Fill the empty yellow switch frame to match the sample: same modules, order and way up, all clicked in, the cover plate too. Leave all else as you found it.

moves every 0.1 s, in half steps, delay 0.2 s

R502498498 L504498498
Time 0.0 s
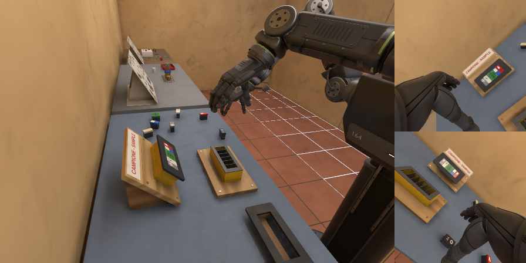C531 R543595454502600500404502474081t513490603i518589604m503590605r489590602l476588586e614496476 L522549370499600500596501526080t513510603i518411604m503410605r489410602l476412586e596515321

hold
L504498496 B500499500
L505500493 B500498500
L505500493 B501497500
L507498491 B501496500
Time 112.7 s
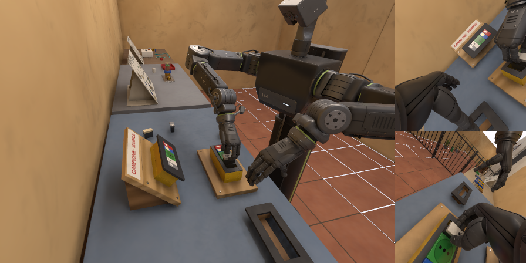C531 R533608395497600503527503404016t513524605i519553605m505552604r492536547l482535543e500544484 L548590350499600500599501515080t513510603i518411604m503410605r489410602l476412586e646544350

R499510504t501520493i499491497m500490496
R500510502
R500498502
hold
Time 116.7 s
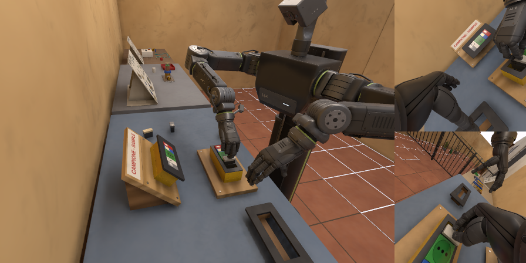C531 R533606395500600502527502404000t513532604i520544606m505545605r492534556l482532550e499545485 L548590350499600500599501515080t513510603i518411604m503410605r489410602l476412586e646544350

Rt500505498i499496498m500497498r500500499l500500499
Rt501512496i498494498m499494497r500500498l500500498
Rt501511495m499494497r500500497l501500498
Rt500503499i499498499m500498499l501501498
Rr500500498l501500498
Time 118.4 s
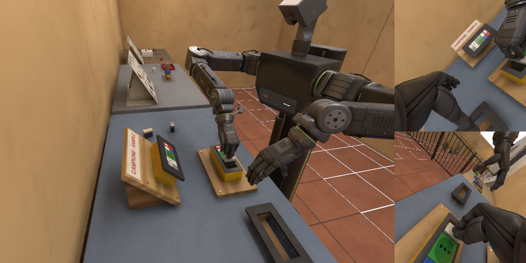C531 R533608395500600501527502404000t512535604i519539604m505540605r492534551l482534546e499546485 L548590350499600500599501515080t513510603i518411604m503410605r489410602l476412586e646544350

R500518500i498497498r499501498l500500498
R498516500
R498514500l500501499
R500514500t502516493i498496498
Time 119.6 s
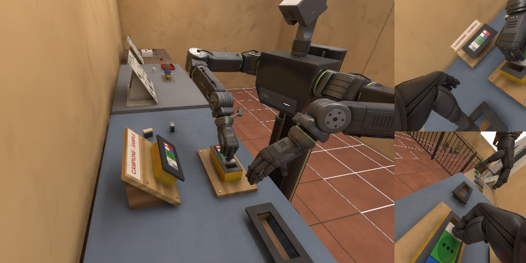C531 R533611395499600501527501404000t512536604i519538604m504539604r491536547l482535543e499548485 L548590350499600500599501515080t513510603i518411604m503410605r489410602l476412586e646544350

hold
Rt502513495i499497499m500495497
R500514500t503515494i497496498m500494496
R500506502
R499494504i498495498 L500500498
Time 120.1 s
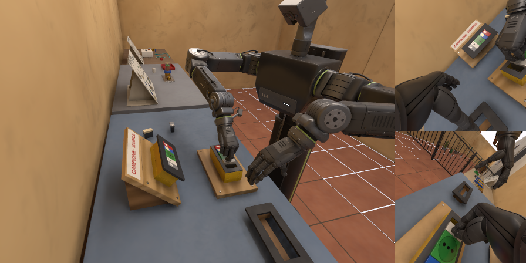C531 R533611395499600501527502404000t512537603i520537604m505540604r491536547l482535543e499548485 L548590350499600500599501515080t513510603i518411604m503410605r489410602l476412586e646544350

R497476507500500498500t501503499i500504501m500503500r500500501l500500501e498482510 L503500496
R495458515t500483502i503521503m500520502r500498505l501498505 L503498496
R483454537t499468502i502531501m501529502l501498504 L504496499
R470464561t500468501i501530500m500529501r500499507l501498506 L504496499500498500500
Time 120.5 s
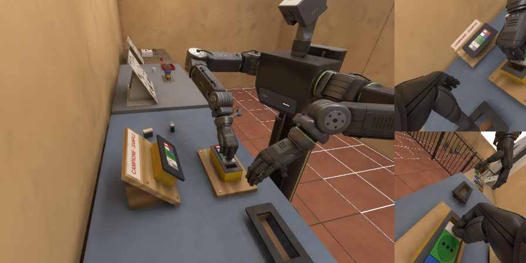C531 R532610395500600502527502404000t513538603i521541605m506540604r491536547l482535543e499547485 L548590349499600500599501515080t513510603i518411604m503410605r489410602l476412586e646544350

R452478578500502500500i499519497m499519499 L505496497
R447488585t500491499i498509498r500500503l500500502 L505498495
R445494585l500500501e487504589 L505498493
R447496583e493502588 L505496493500498500500
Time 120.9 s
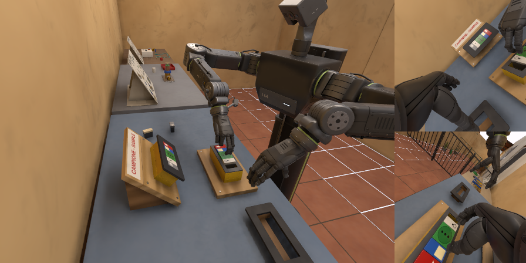C531 R528604403500600501527501404052t513507605i521571606m506571606r491534554l482532549e496544495 L548590348499600500599501516080t513510603i518411604m503410605r489410602l476412586e646544350

R447498581e497502587 L505496493
R447500581 L505496495
R446498581 L505496495498498500500
R444500581 L503498494
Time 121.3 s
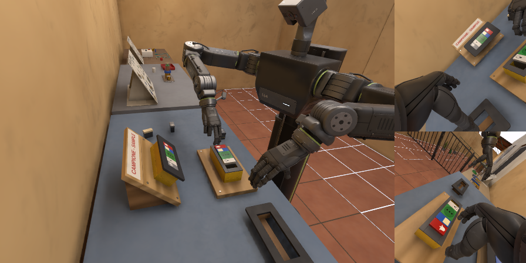C531 R518603417500600501526501403058t513504605i520575606m505575605r491534555l482532550e494544511 L549589347499600501599501517080t513510603i518411604m503410605r489410602l476412586e647545350

R442500580 L503498494
R444500581 L503498493
R446498581e518508575 L503498493500498500500
R448498580 L503498493
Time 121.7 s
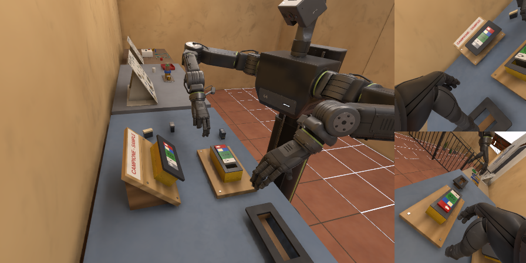C531 R508603430500600501526501403058t513504605i520575606m505575605r491534555l482532550e495546526 L550589346500600500598500518080t513510603i518411604m503410605r489410602l476412586e648545350

R448498578 L503498493
R447502575 L505498493
R444502577 L505498493500498500500
R442504578 L505498495
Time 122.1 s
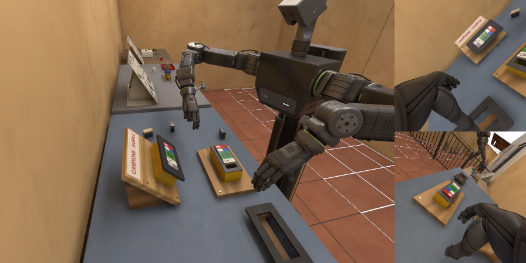C531 R498603444500600501526501403058t513504605i520575606m505575605r491534555l482532550e498548538 L550589344500600500598500518080t513510603i518411604m503410605r489410602l476412586e648545350

R442506580 L505498495
R442508578e523506541 L505498495
R442516576e518508532 L505498493
R443524574e515508525 L505498493500498500500
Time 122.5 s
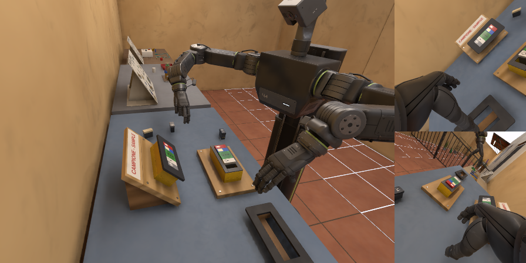C531 R488603457501600501526501404058t513504605i520575606m505575605r491534555l482532550e502551548 L551589343500600500598500519080t513510603i518411604m503410605r489410602l476412586e649545350

R446536569e513512519 L506498491
R451546564 L504498491
R464556548 L503498493
R476560530 L503498494500498500500
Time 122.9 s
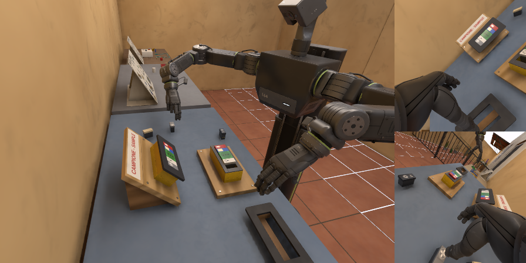C531 R478607469501600501526501404058t513504605i520575606m505575605r491534555l482532550e506553553 L551589341500600500598500520080t513510603i518411604m503410605r489410602l476412586e649545351

R489558514 L505498497
R497550506 L505498495
R502540502
R502528500 L503498494
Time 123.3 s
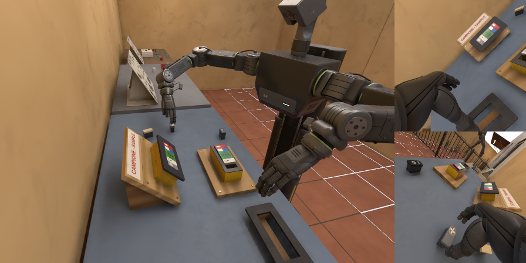C531 R472617475501600502526501404058t513504605i520575606m505575605r491534555l482532550e506556554 L552588340500600500598500521080t513510603i518411604m503410605r489410602l476412586e649546351

R502516500
L500498498
hold
hold
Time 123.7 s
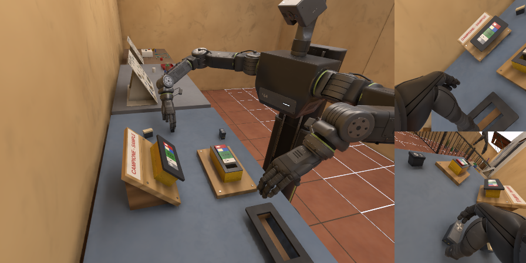C531 R472623476501600502526502403058t513504605i520575606m505575605r491534555l482532550e505558553 L552588339500600500598500521080t513510603i518411604m503410605r489410602l476412586e650546351

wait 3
R502500498
hold
hold
R502498500
hold
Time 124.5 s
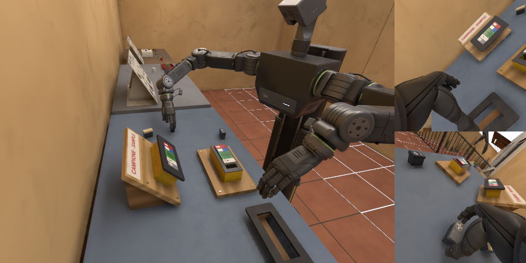C531 R472623475500600502526502403058t513504605i520575606m505575605r491534555l482532550e505558553 L552588339500600500598500521080t513510603i518411604m503410605r489410602l476412586e649546351

hold
R504498501t500501500i500501500m500499500
R504498499t500507500i500498500m500496500r500500499l500501499
Rt500504500i500497500m500495500r500500501l500501500
Rt500504500m500495500
Rt500503500i500497500m500495500r500500501
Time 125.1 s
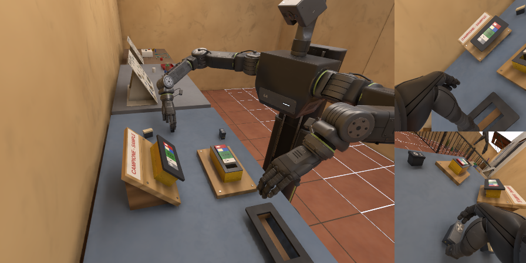C531 R473623475500600502526502403054t513507605i520574606m505573605r491534555l482533550e505558553 L552588339500600500598500521080t513510603i518411604m503410605r489410602l476412586e649546351

Rt500503500i500497500m500495500
Rt500504500i500496500m500495500
Rt500504500i500496500m500495500
Rt500504500i500496500m500495500
